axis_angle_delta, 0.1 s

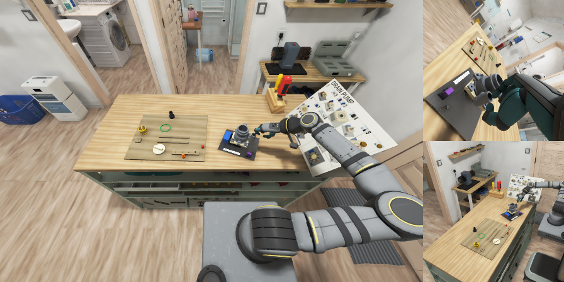R 459 -78 129, 25 11 -96, 35 92 20, 6, tips 14 26 91, 15 53 92, 5 36 62. Base. Head 0 53. Camera 13 158 676, 60 0 -80, 0 -100 0

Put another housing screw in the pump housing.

position: -0.1 0.1 -0.3; rotation: -0.07 -0.14 0.99 7.1; gripper: 0.6; thumb: 0.0 0.0 0.0; index: 0.0 0.0 0.0; middle: 0.0 0.0 -0.1
base: 0.0 0.0 0.0
head: 0.1 0.0
